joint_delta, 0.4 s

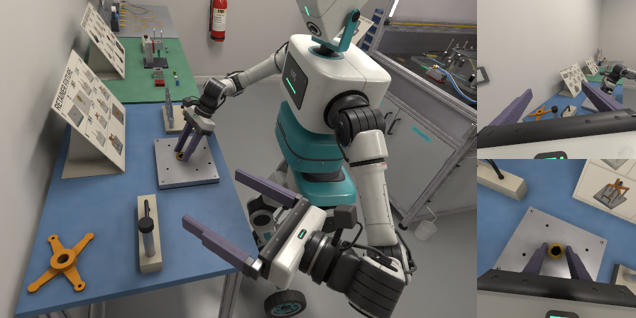R joints 44 25 -57 116 -145 93 42, 472 -46 45, 42 20 -89, 43 -90 0, 49. L joints -12 47 61 106 -57 81 -45, 396 435 344, 73 -68 -7, -68 -73 2, 128. Torso joints 361. Base. Camera 446 761 709, -17 -75 -64, -99 13 11

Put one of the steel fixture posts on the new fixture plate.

R571554564476677533345500 B500500500
